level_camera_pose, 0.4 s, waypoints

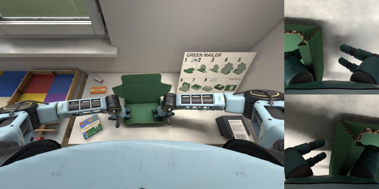R 129 681 207, -1 100 2, -98 -1 -17, 25, tips 19 -21 109, 19 20 109, -19 21 109, -19 -21 109. L -135 679 192, 1 100 0, -100 1 -9, 46, tips 19 25 109, 19 -37 119, -19 -38 119, -19 25 109. Base. Head 0 62. Camera 1473, 0 88 47, 100 0 0
R532670302499600502402499483025t500500500i500500500m500500500r500500500 L466670298501600500400501491046t500500500i500500500m500500500r500500500 B500500500 E500500

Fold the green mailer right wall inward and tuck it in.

R533672301498600501402499481008i500483486r500500499 L467671299501600500401501489029i500506499m500518493
